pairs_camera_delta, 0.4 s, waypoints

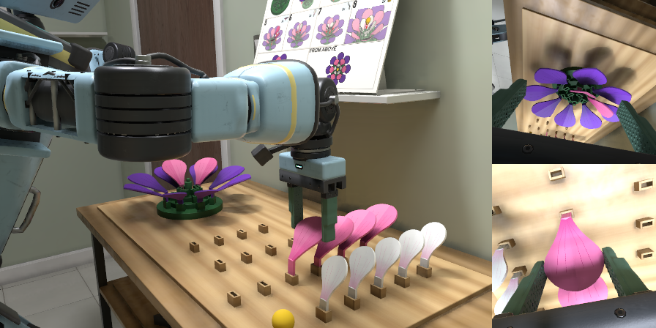R 109 104 723, 5 98 21, -53 -15 83, 68. L -310 -120 1243, 29 94 -17, 80 -14 59, 110. Base. Camera 351, -4 -98 -21

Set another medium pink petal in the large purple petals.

R: position x=-33 y=-75 z=+20 rotation rx=-0.5 ry=-13.0 rz=-2.9 grip=-9 | L: position x=+0 y=+0 z=+0 | base forward=+0 left=+0 turn_left=+0.0
